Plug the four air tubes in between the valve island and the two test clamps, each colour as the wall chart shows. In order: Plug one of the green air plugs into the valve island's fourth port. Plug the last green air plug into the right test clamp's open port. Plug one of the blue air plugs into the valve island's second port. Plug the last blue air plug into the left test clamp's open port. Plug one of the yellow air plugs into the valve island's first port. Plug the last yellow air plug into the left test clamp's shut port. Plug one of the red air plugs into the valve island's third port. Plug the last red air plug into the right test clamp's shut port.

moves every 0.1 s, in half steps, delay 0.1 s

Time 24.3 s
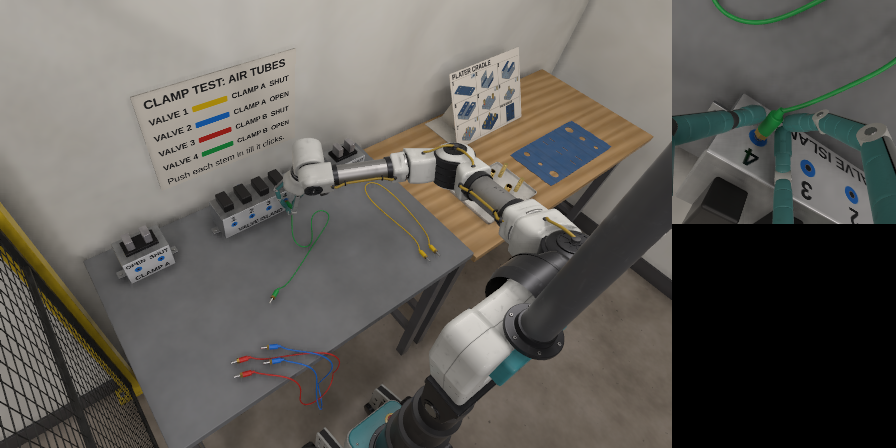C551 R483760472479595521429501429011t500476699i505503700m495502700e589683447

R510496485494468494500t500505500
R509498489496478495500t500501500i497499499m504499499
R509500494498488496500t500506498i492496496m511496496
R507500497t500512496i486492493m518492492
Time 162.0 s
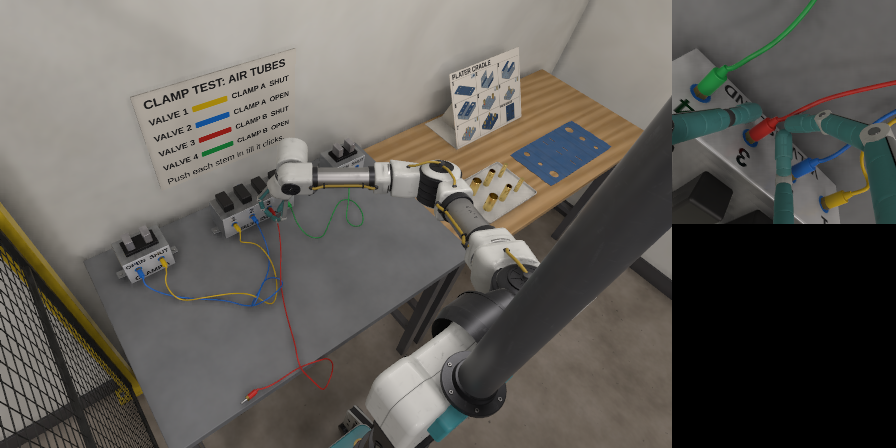C551 R473760462479597513446500416016t500471700i505504699m493504699e576683430

R509464482
R513450473500498500500
R512450455500492500500
R512460437500484500500
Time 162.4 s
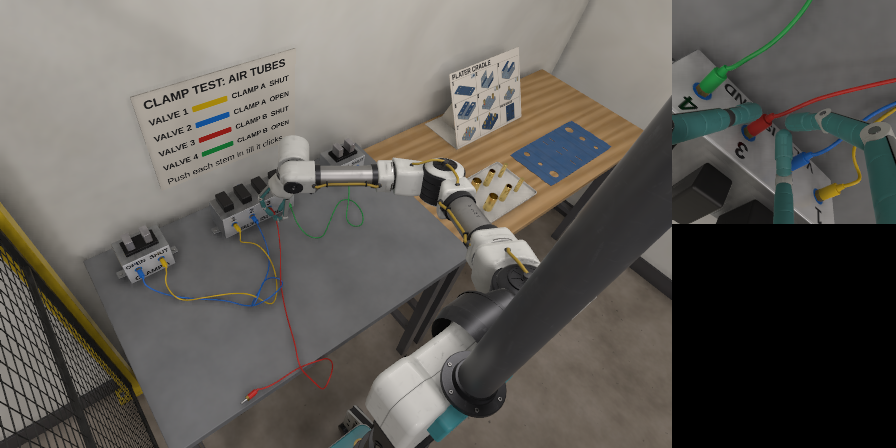C551 R474755460479597513446500416017t500471700i507504699m493504699e579681430

R508478407500474500500e523492505
R504492383500466500500e524496504
R500500367500460500500
R500502360500456500500
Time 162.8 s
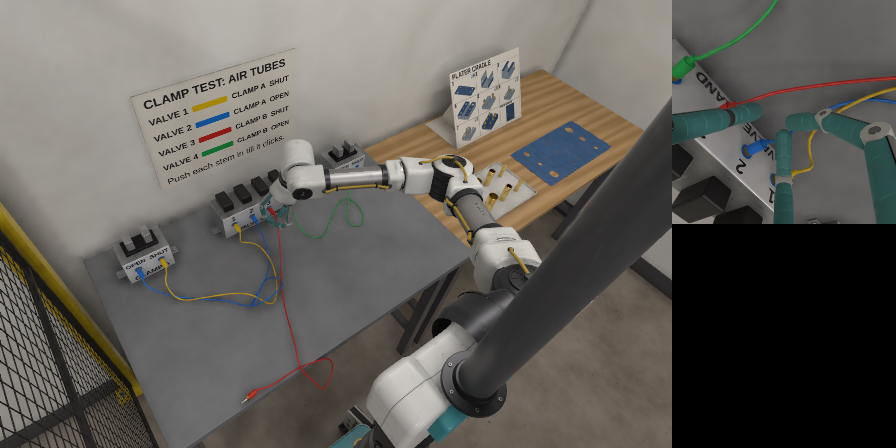C551 R476750446477597511458500409017t500471700i507504699m493504699e583680432

R500504360500454500500
R500504360499454502500
R499504361499454502500
R499504361499456502500
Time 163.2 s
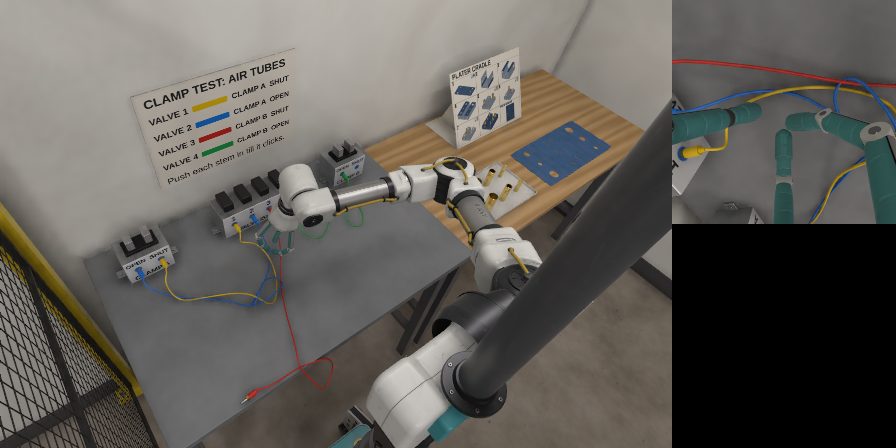C551 R476751422475597505483501401017t500471700i507504700m493504699e584681431

R499504361499456502500
R499502361499456502500
R497502360499454502500
R497502360499454502500
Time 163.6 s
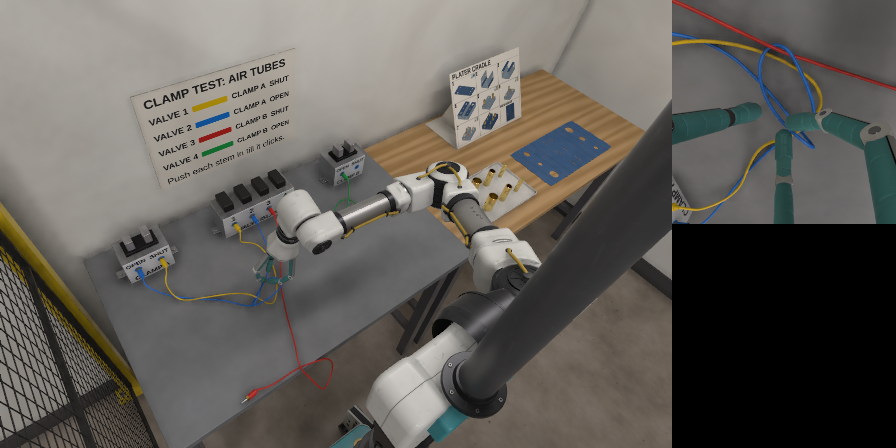C551 R475752398473596498510500400017t500471700i507504700m493504699e580684430

R497502360499454502500e451510487
R497502360499456502500e445508486
R497504360499456502500
R497506360498456499500
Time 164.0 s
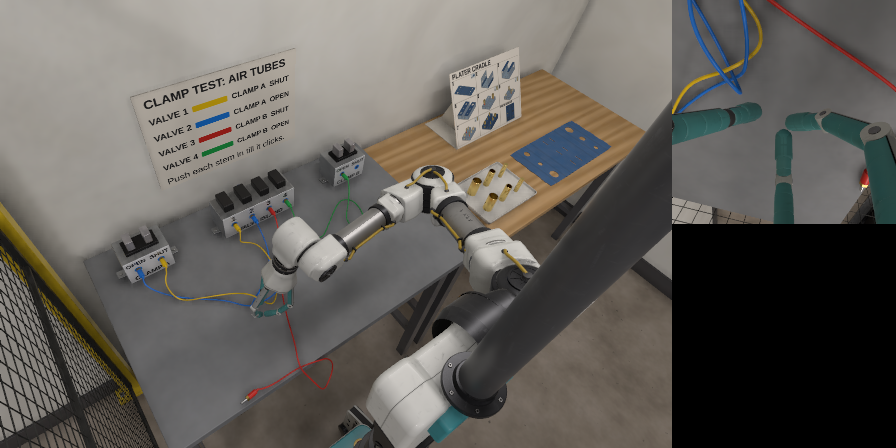C551 R475753374473596490536501407017t500471700i507504700m493504699e572686428

R497504360497456501500
R496504362499456502500
R498502367499458502500
R499502380499462502500
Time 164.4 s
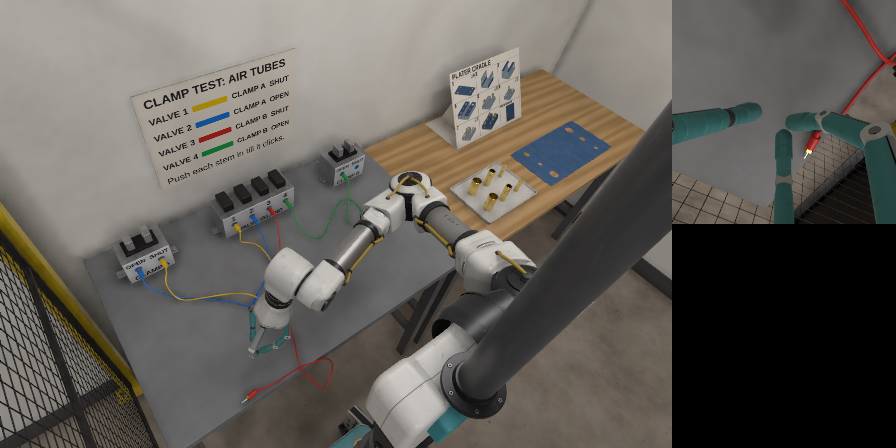C551 R475754350477596483559500419017t500471700i507504700m493504699e558689423

R500500412497470501500
R501500443498482499500
R501500472
R500500488500496500500
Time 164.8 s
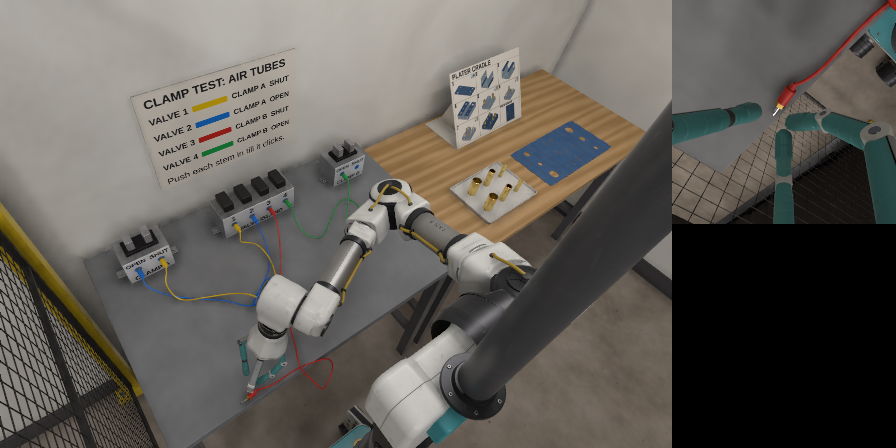C551 R475754333480596478573500432017t500471700i507504700m493504699e548690418

hold
hold
hold
R500504496500504500500
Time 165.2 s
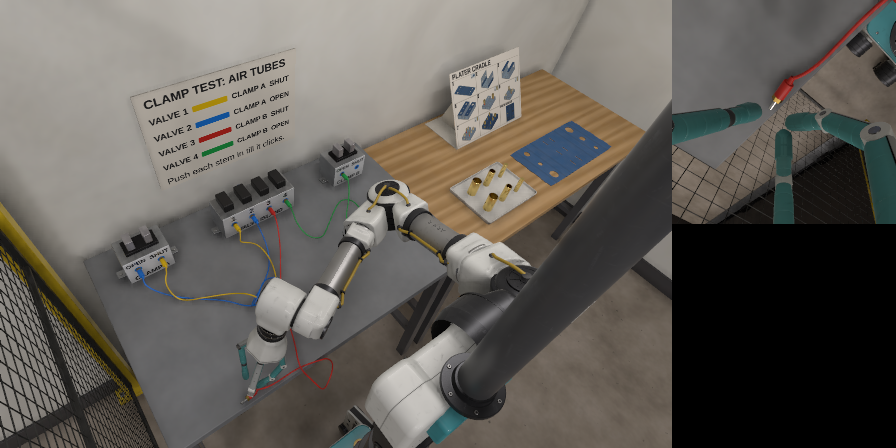C551 R475754332480596478575500433017t500471700i507504700m493504699e547690417

R502514494500508500500
R504538493500510500500
R503560495500508500500
R502574497500506500500
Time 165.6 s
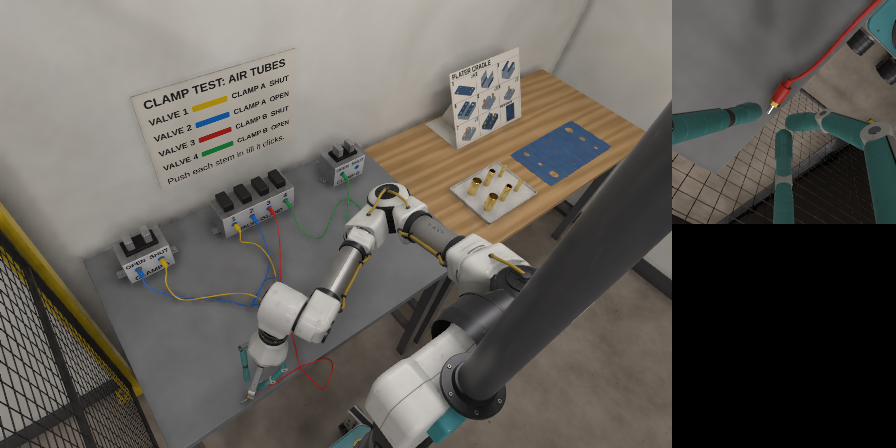C551 R475758332479596479572500430017t500471700i507504700m493504699e548692417

R500576496
R501558498
R502538497
hold
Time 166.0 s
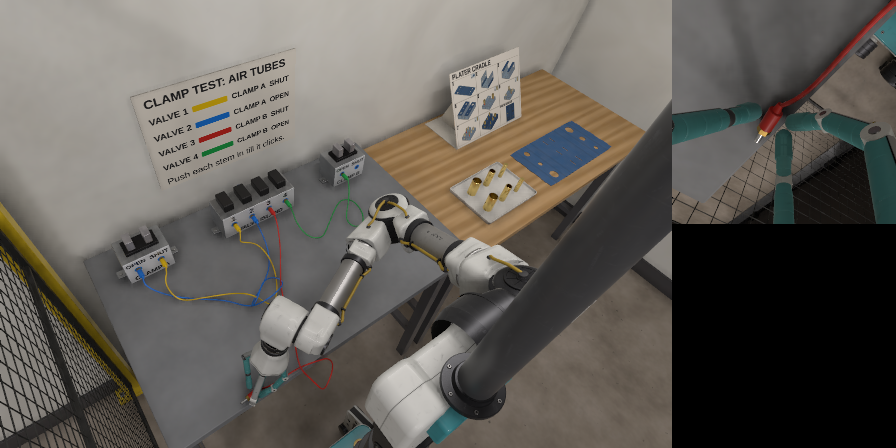C551 R475770331479596479571500429017t500471700i507504700m493504699e550699415

hold
R499502497i502501501
Ri504502502
Ri506503503
Rt500503500i499499501m502499500
Rt500505500i497498501m504498500
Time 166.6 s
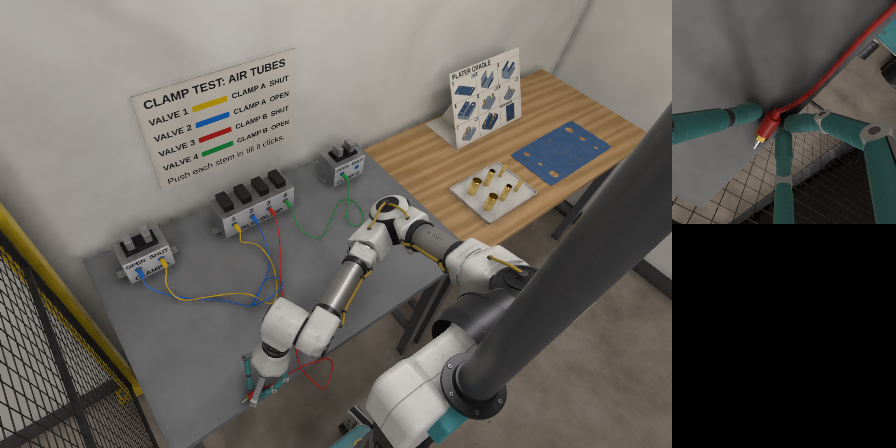C551 R476771331479595479570500429016t500472700i506504699m493504699e551700414

Rt500505500m504498500
Rt500505500i498498501m504498500
R499500497t500505500
R499498497t500501500i499500500m503499499
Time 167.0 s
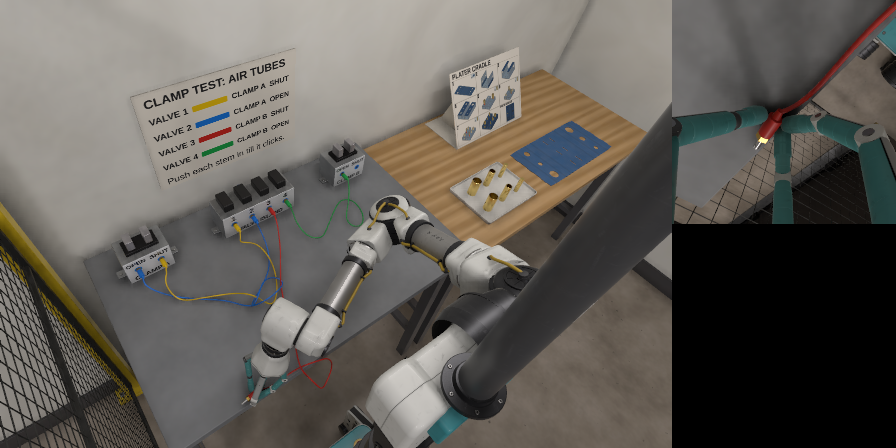C551 R476771331479595479570500429009t500478700i503502700m494502701e551700414

Rt500506498i492495496m511495495
R499498497t500513495i484491492m518491491
R499496497t500514495i482490491m520490490
R499492497t500510497i485492493m516492493
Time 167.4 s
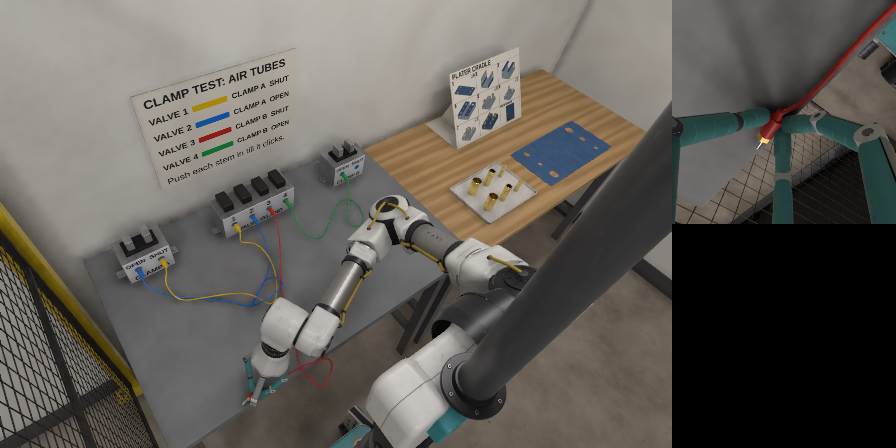C551 R476771331479595479570500429006t500480699i503502699m495502700e551700414

R499486497
R499476497
R499464497
R499450497
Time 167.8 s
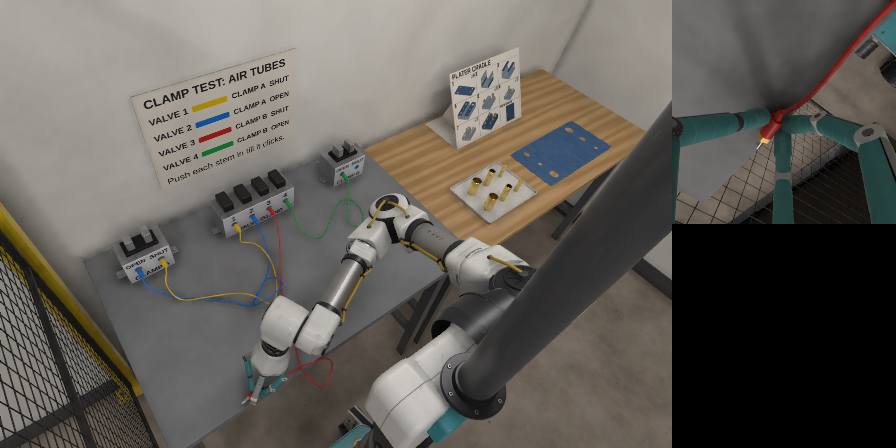C551 R476769331479595479570500429006t500480699i503502699m495502700e550699415

R499442497
R499438497
R499442497
R499454497
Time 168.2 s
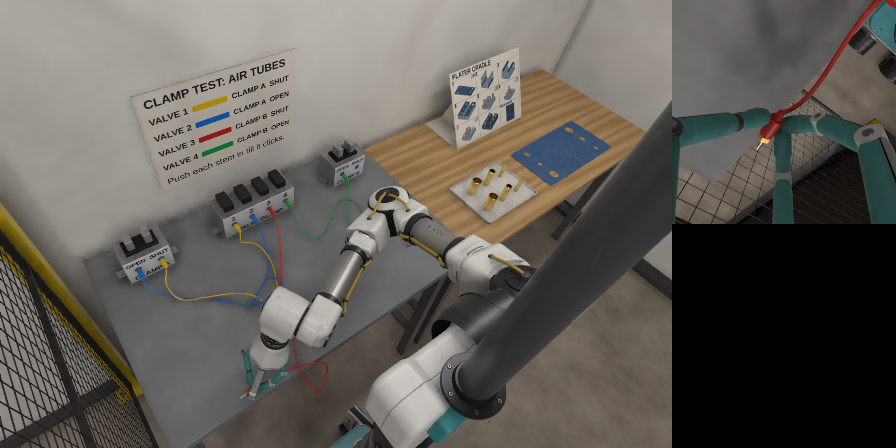C551 R476759331479595479570500429006t500480699i503502699m495502700e549694416

R499466497
R498480499
hold
hold
